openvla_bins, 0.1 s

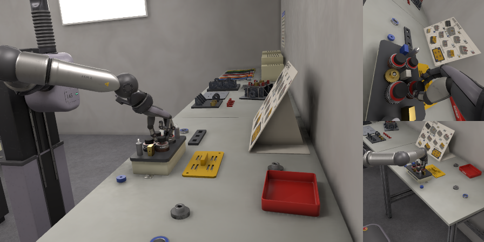R -64 51 940, 7 96 26, 88 -18 44, 20, tips 13 23 104, 21 55 105, 5 56 106, -8 36 47. Base. Camera 380, -8 -96 -25

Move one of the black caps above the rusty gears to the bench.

128 124 122 128 128 128 15 128 126 129 128 129 128 128 129 128 128 128 128 128 128 128
